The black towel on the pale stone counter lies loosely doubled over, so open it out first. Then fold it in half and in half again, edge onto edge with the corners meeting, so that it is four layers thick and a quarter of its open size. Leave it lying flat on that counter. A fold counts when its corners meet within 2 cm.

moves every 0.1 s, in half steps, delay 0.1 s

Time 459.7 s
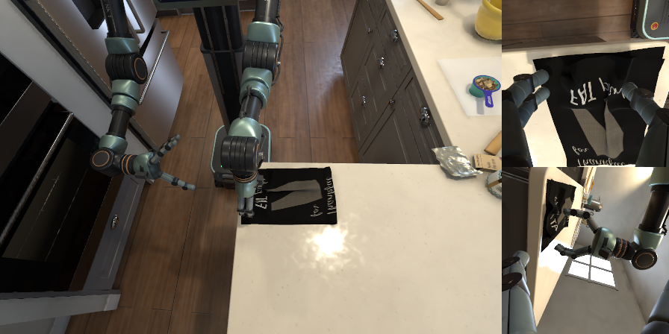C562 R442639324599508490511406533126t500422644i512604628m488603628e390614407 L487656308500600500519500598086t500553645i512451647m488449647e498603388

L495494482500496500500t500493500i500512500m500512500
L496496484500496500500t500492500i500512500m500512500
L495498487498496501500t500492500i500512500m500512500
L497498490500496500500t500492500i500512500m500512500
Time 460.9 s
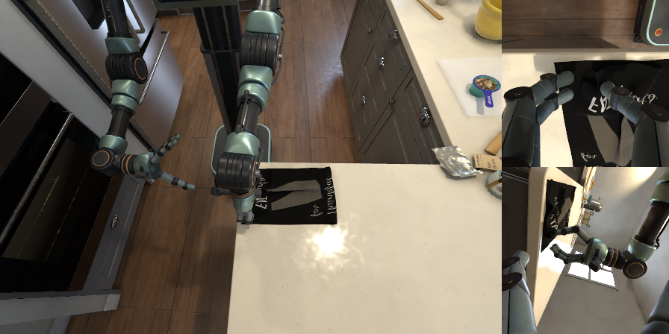C562 R442639324599508490511406533126t500422644i512604628m488603628e390614407 L485659300500600500513500599031t500527645i512478646m488478646e498592379

Lt500499500i500501500m500501500
Lt500499500i500499500m500499500
hold
L501498506
hold
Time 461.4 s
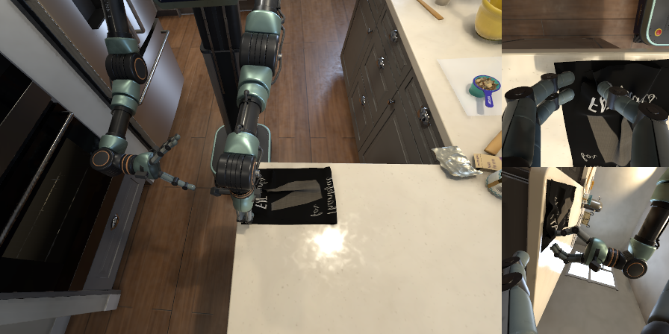C562 R442639324599508490511406533126t500422644i512604628m488603628e390614407 L485659300500600501513499599027t500524645i512479646m488479646e498591379

Li500499500
L502496503
hold
L502500503
L502504503
L502508503
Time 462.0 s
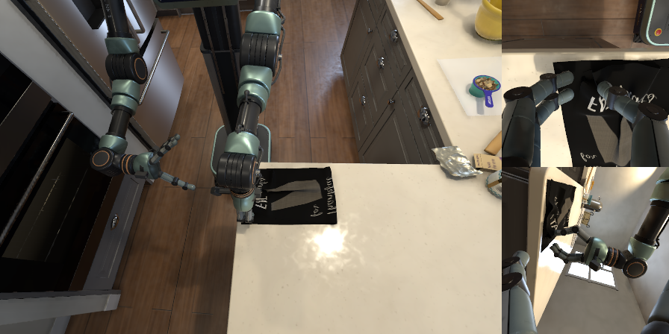C562 R442639324599508490511406533126t500422644i512604628m488603628e390614407 L485659300500600501513499599028t500523645i512478646m488478646e498592379

L502508503
L502508503
L500508504
L500506504
